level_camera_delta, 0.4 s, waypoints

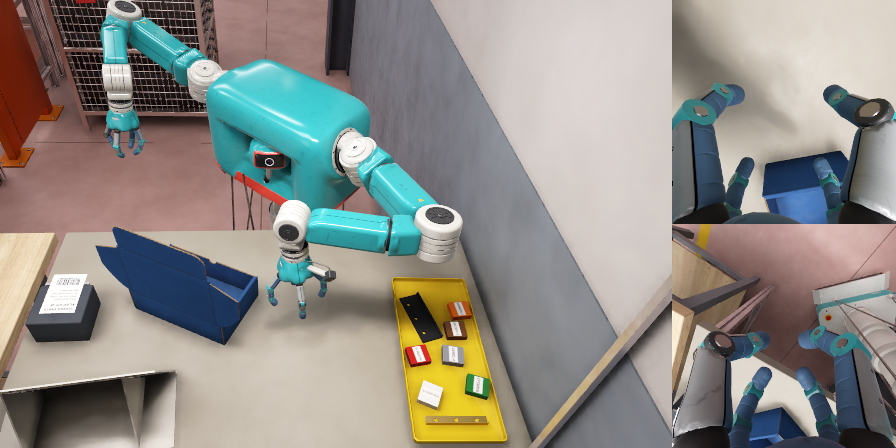R -538 896 1182, -8 99 -10, 99 7 -14, 39, tips 0 -26 123, 27 0 123, 0 26 123, -26 0 123. L -23 927 708, 7 99 -12, 23 -14 -96, 93, tips 0 53 123, 53 0 123, 0 -53 123, -53 0 123. Base. Camera 1061, 5 70 72, 100 -7 0

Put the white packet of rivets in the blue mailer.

R500500500500500500501t500500500i499500500m500500500r500500500 L627512424500494492501t500499500i500500500m500500500r500500500 B500500500
